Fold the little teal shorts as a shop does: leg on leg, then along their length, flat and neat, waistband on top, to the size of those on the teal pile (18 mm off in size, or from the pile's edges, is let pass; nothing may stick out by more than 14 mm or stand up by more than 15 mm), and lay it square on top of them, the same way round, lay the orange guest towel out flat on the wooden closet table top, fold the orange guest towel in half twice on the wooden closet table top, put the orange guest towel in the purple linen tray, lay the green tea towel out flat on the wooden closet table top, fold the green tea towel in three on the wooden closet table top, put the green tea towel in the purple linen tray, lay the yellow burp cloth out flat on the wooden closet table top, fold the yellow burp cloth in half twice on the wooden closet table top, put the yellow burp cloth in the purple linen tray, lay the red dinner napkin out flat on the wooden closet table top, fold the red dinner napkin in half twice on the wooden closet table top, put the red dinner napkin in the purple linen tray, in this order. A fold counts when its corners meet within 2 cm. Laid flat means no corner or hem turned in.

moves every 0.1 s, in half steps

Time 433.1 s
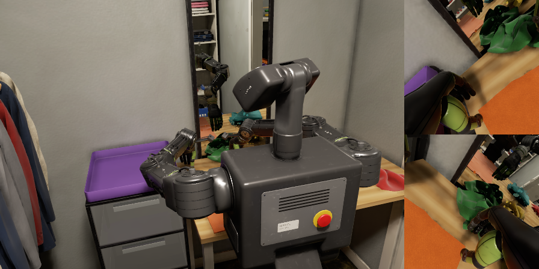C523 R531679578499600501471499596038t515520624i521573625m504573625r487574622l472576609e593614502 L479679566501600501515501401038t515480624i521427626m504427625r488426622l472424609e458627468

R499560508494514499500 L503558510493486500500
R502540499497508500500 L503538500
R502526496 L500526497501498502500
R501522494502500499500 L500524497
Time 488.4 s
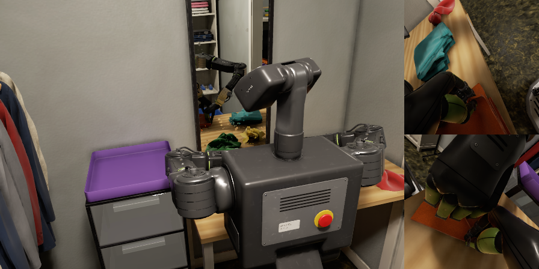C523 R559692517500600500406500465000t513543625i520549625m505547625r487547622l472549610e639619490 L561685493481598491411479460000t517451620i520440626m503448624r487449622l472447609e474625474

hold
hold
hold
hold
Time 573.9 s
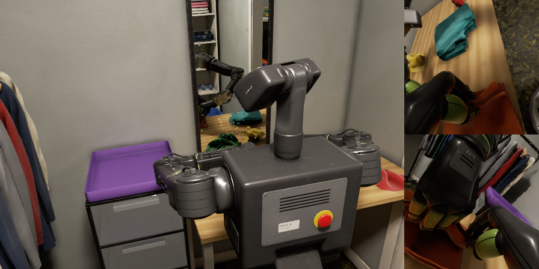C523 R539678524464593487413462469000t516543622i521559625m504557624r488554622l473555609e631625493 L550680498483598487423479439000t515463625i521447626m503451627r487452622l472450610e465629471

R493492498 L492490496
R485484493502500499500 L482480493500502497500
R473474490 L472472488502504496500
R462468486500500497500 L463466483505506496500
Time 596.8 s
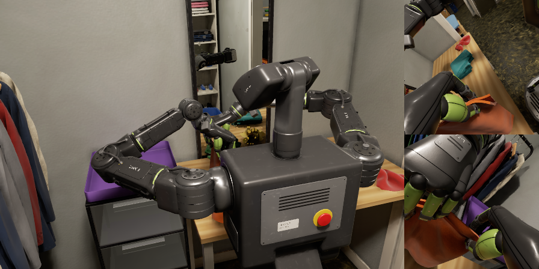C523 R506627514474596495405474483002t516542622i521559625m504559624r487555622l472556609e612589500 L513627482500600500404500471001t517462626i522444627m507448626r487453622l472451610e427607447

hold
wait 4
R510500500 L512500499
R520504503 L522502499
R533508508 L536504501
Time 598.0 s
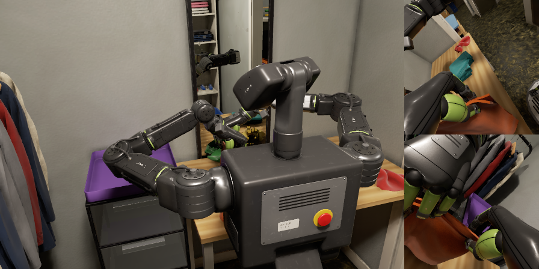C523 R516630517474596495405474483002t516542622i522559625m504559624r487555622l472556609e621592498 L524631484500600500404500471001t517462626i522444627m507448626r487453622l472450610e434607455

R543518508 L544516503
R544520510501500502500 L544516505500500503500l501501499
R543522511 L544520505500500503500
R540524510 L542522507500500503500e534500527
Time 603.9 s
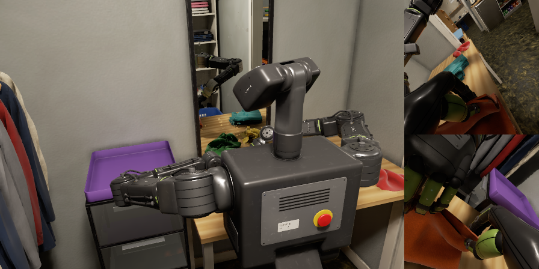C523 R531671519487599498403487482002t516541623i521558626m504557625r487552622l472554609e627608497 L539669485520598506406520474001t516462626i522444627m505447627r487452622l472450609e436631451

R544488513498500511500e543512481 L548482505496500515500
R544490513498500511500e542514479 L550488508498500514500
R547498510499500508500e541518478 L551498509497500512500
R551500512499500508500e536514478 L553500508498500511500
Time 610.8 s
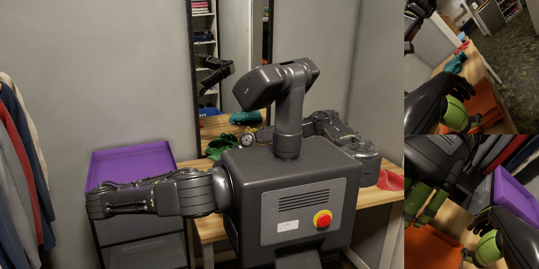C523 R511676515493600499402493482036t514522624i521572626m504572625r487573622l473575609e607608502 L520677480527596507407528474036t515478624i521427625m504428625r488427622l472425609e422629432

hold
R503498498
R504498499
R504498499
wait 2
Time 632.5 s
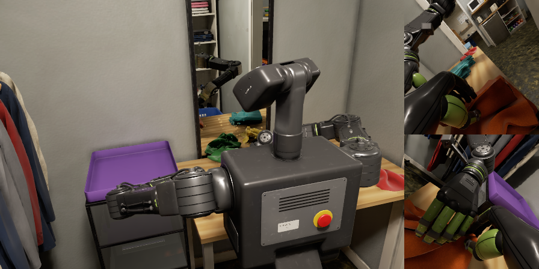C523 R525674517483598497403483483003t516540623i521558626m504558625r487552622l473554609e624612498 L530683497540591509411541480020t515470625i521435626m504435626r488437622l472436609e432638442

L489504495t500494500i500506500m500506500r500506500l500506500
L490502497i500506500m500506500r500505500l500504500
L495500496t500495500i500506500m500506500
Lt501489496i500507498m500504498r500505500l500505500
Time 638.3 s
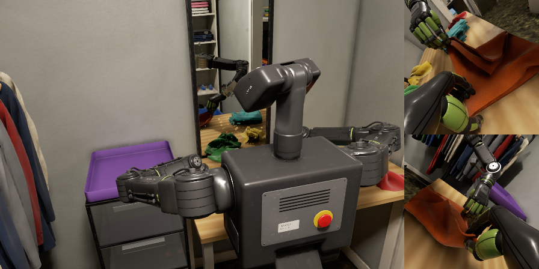C523 R559672524473596496405473486003t516540623i521558626m504558625r487552622l473554609e649616483 L512691515507600502403507475042t515481624i521425625m504425625r487425622l473422610e438631453

hold
L496506498
Lt500499500r500503500l500504500
Lt500494500i500502500m500501500r500505500l500506500
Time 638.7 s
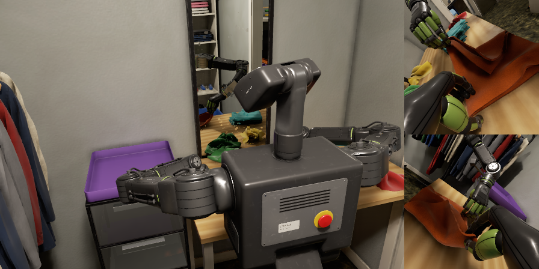C523 R559672524473596496405473486003t516540623i521558626m504558625r487552622l473554609e648616483 L512691515508600502403508475042t515481624i521425625m504425625r487426622l473424610e438632453

Lt501488498i500506499m500503499
L499506498t502478495i499511498m500506499r500503500
L500506497t502478494i499513498m500508499r500502500l500502500
L500504497t502474490i499517496m500510498r500503500l500503500
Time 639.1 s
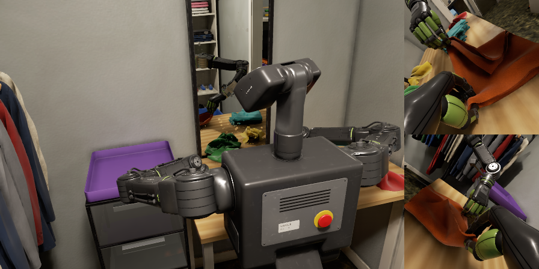C523 R559672524473596496405473486003t516540623i521558626m504558625r487552622l473554609e648616484 L512692515508600502403508475012t517459620i520434624m504431624r487430622l473429610e439632453

L502506496t502481492i500515496m500510498r500505500l500504500
L503506498i500513496m500508498r500506500l500505499
L504504499t501488495i500512497m500507499l500505499
L506504501t501486494i500513497m500507499r500504500l500504500
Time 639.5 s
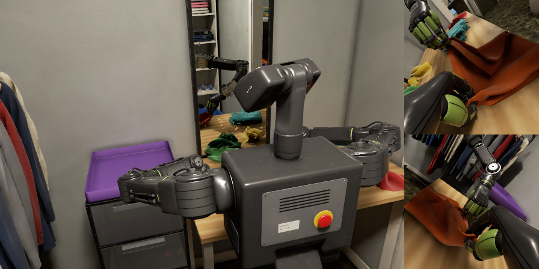C523 R559672524473596496405473486003t516540623i521558626m504558625r487552622l473554609e648616484 L513692515508600502403508475003t518455619i521438624m504436624r487437622l473435609e440632454

L507504500i500513496l500503500
L507506500t501483492i499514495m500508498r500503500l500503500
L508506497t501482492i499515495r500503500
L506506498l500502500
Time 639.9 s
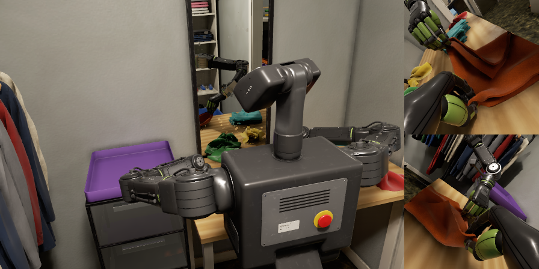C523 R559672524473596496405473486003t516540623i521558626m504558625r487552622l473554609e648616484 L515692516507600502404508475002t518455620i520439624m504438624r487440622l473438609e440632455

L506506498t501482491m501508498
L506506498t501481490i500516494m501509497r500502500l500502500
hold
Lt501480490
Li499516494
L502504496
L502502496
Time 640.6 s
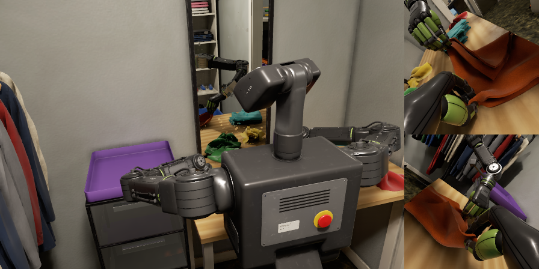C523 R559672524473596496405473486003t516540623i521558626m504558625r487552622l473554609e648616484 L516691516507600502404508475002t518455620i521439624m504438624r487443622l473440609e441632455

L501496494500500500500i499517494m500509497l499501500e498492501
L499486496
L496474495500500497500r500501500l500501500
L495464494t501479489i499518493m501510496l500501500
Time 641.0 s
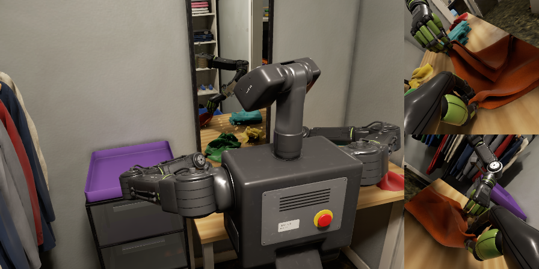C523 R559672524473596496405473486003t516540623i521558626m504558625r487552622l473554609e648616483 L516689516508600502404509475002t518455620i521439625m504438625r487443622l472441609e440630455

L496456491
R500496497 L497450492500500497500r500501500
L499456496m500510496
L498466497
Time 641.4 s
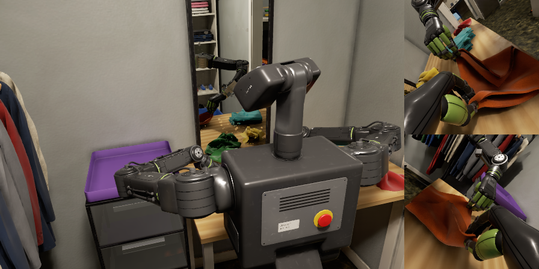C523 R559672524473596496405473486003t516540623i521558626m504558625r487552622l473554609e649615483 L515680515510599502404510475001t518455620i521439625m504439625r487444622l472442609e437626454

L500480497l500501500
hold
Lt501478489
hold
Li499519493r500501500
hold
Lm501511496
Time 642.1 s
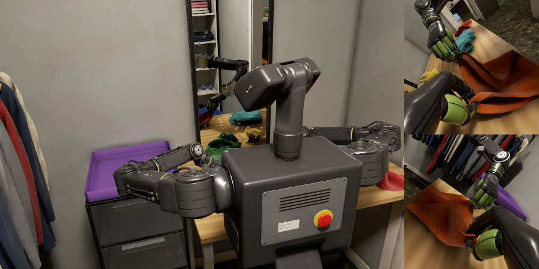C523 R559672524473596496405473486003t516540623i521558626m504558625r487552622l473554609e649615483 L515678515510599502404510475001t517455621i520439625m504439626r487445622l472443609e437625454

Ll500501500
Lt502478488i500520492
Lt502477488r500501500
Lm500511495
hold
R498498501 L497498502
R496500515 L492500513502500499500
R496500532 L487500529
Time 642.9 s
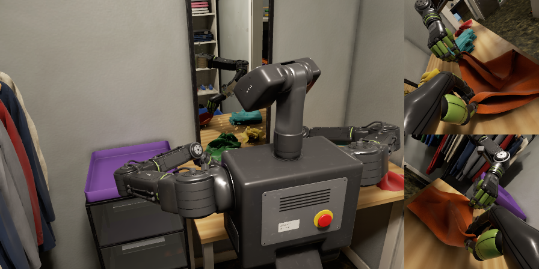C523 R559672525473596496405473486003t516540623i521558626m504558625r487552622l473554609e648616484 L515678516510599503404510475001t517455621i519439625m503439626r487446622l472444609e437626454

R497500547500500497500 L482502543500500497500
R498498551501500494500 L480500547501500494500e520502517
R498494538 L485498533
R500492517502502496500 L489494515503500498500
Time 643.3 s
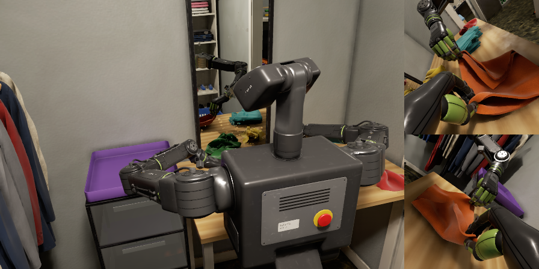C523 R559672535475597496404475486003t516540623i521558626m504558625r487552622l473554609e641617489 L511678525513599503404513475001t517455621i519439625m503439626r487446622l472444609e441626457

R501484494502502496500 L499488498
R503472480502502496500 L501482487
R506458474502502496500 L503474480
R508452467501502494500e522466489 L505468476
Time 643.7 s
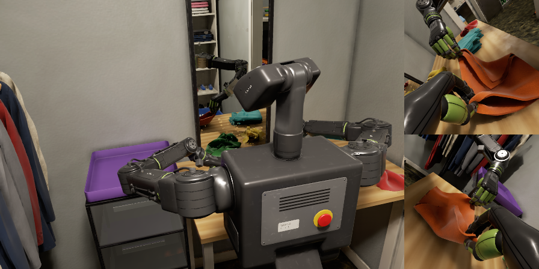C523 R559667533478598497403478487003t516540623i521558626m504559625r487552622l473554609e644613487 L511675524513599504404514475001t517455621i519439625m503439626r487446622l472444609e439625457

R510446460499502496500 L506466471
R511444457500502497500 L506464468
R510446456500502497500 L505464469
R509450454499502496500 L503470470
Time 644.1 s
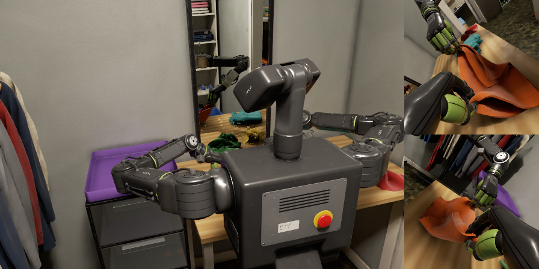C523 R562656524481598498403481488004t516540623i521558626m504559625r487552622l473554609e651607482 L513668518513599504404514475001t517455621i519439625m503439626r487446622l472444609e436622454

R510456456499502496500 L503476473
R508462457501502494500 L506478474
R508468457501504494500 L506482474
R509470454499504496500e519480479 L504484472e490486493
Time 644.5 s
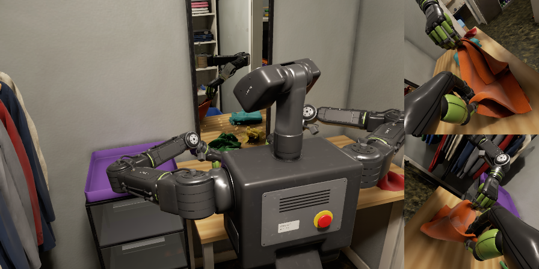C523 R564648515484599499402484490004t516539623i521558626m504559625r487552622l473554609e656603478 L514663512513599504404514475001t517455621i519439625m503439626r487446622l472444609e433620452

R509472451499504496500 L504484472
R508474450500504493500 L506484471
R508478450500504493500 L506484471
R509478449501504494500 L506486471
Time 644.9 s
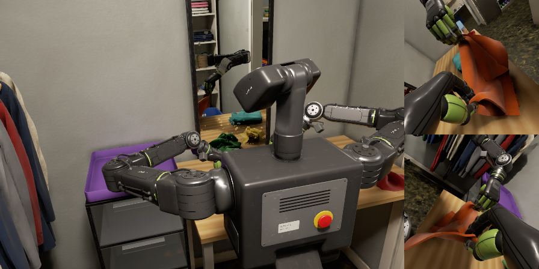C523 R566643505489599500401489493004t516539623i521558625m504559625r487552622l473554609e660600472 L516660507513599504404514475001t517455621i519439625m503439626r487446622l472444609e431618450

R510478446501502494500t501513495 L506488471
R509480449499502496500 L507490472
R508484457499502496500 L505492476
R506490468499502496500 L503494483
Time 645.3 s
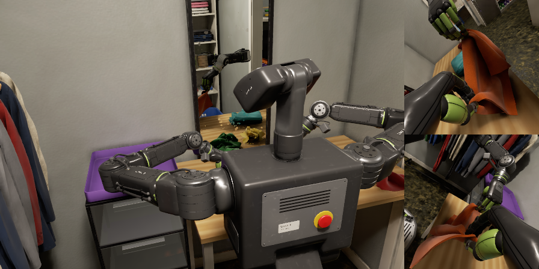C523 R568640495492600500400492495004t516539623i521558625m504560626r487552622l473554609e664599467 L517658501514599504404514475001t517455621i519439625m504439626r487446622l472444609e429617448

R503494483
hold
R500498497500500500500
L497500500
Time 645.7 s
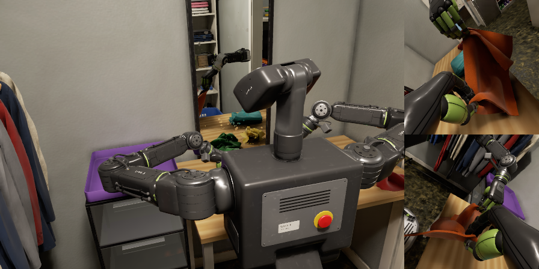C523 R569639493493600500400493496005t516539623i521558625m504560626r487552622l473554609e664599466 L518658500514599504404514475001t517455621i519439625m504439626r487446622l472444609e429616448

hold
hold
hold
hold
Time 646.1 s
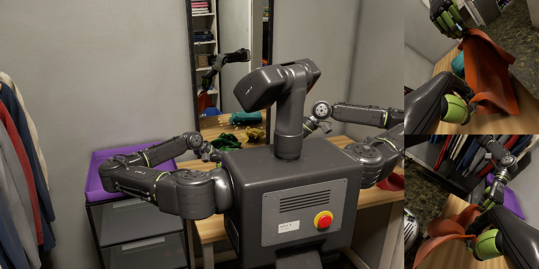C523 R569639493493600500400493496005t516539623i521558625m504560626r487552622l473554609e664599466 L518658500514599504404514475001t517455621i519439625m504439626r487446622l472444609e429616448

hold
hold
hold
hold
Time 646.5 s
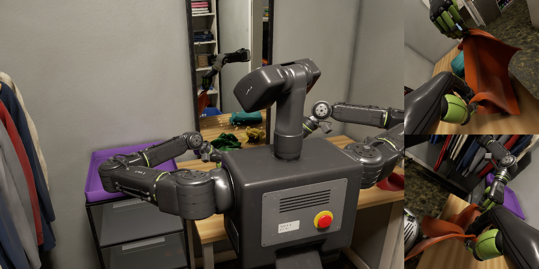C523 R569639493493600500400493496005t516539623i521558625m504560626r487552622l473554609e664599466 L518658500514599504404514475001t517455621i519439625m504439626r487446622l472444609e429616448

hold
hold
hold
hold
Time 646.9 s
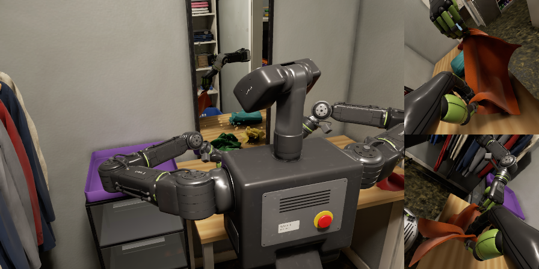C523 R569639493493600500400493496005t516539623i521558625m504560626r487552622l473554609e664599466 L518658500514599504404514475001t517455621i519439625m504439626r487446622l472444609e429616448

hold
hold
hold
hold
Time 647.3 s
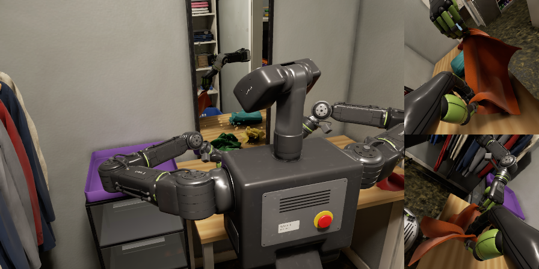C523 R569639493493600500400493496005t516539623i521558625m504560626r487552622l473554609e664599466 L518658500514599504404514475001t517455621i519439625m504439626r487446622l472444609e429616448

R500498500500494500500
R500498500500486500500
R500498500500478500500e491494514
R499498498500470500500e487492519
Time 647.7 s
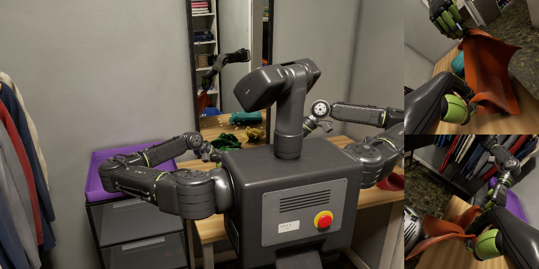C523 R569639493493600499401493487005t516539623i521558625m504560626r487552622l473554609e663599468 L518658500514599504404514475001t517455621i519439625m504439626r487446622l472444609e429616448

R500500500500468500500 L497500500
R500502500500468500500
R501498502500468500500
R501498502500468500500 L497500500
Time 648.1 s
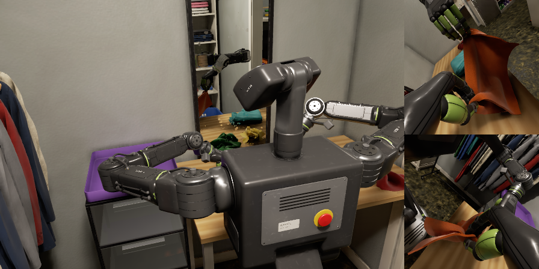C523 R569640493493600498407492464004t517539623i521558625m504559625r487552622l473554609e660598473 L518658500514599504404514475001t517455621i519439625m504439626r487446622l472444609e429616448

R500500503500468500500
R498502501502468499500 L497500502
R498502501502468499500
R500502503499468498500 L498500501
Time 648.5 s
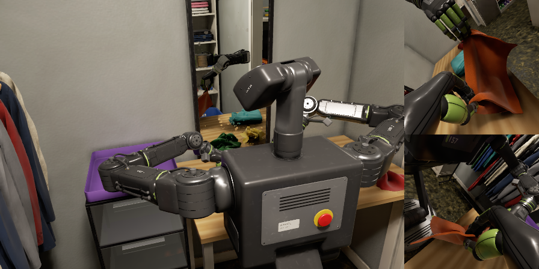C523 R569641494494600497419493442004t518539623i521558626m504559625r487552622l473554609e655599478 L518658501514599504404514475001t517455621i519439625m504439626r487446622l472444609e429616448

R501504504499468498500e473498527
R502504506500468500500e473496524 L498502501
R499504506500470500500 L498502501
R498506507502474499500 L498502501
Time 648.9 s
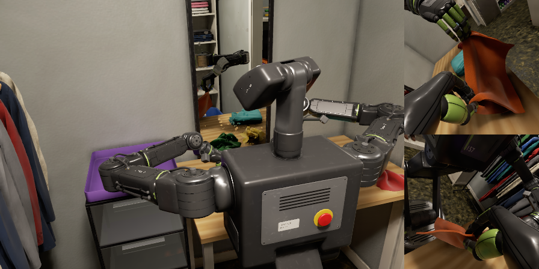C523 R569642496495600494434492425003t518539623i521558626m504558625r487552622l473554609e650599483 L517659501513599504404514475001t517455621i519439625m503439626r487446622l472444609e429616448

R495512514502480499500 L495504506
R491518521500488500500 L492510513
R487526529500492500500 L491518519
R485532533502492499500 L491520521
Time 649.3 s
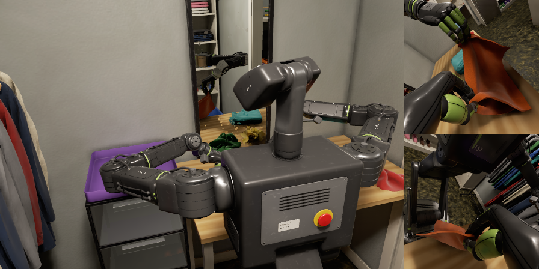C523 R567646500495600494443493418003t518539623i521558626m504557624r487552622l473554609e644601488 L516661504513599504404514475001t517455621i519439625m503439626r487446622l472444609e430618449

R486528528502492499500 L493518518
R490520520 L494512512
R494508509500498500500
L500500500
